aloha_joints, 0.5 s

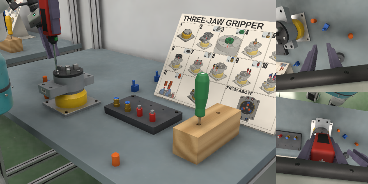R joints 120 1 -87 98 120 -89 84, 290 74 258, -1 0 -100, -25 97 0, 42. L joints 78 88 -74 131 103 -76 57, 337 274 130, 9 -33 -94, -24 91 -34, 30. Torso joints 381. Base. Camera 53 -853 414, 46 81 -37, 86 -50 -3
[1.369, 1.532, -1.296, 2.289, 1.796, -1.332, 0.997, 0.23, 2.091, 0.014, -1.512, 1.718, 2.102, -1.556, 1.461, 0.33, 0.381, 0.000, 0.000, 0.000]

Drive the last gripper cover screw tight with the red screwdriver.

[1.369, 1.532, -1.296, 2.290, 1.796, -1.332, 0.997, 0.23, 2.093, 0.010, -1.514, 1.714, 2.097, -1.559, 1.459, 0.25, 0.381, 0.000, 0.000, 0.000]
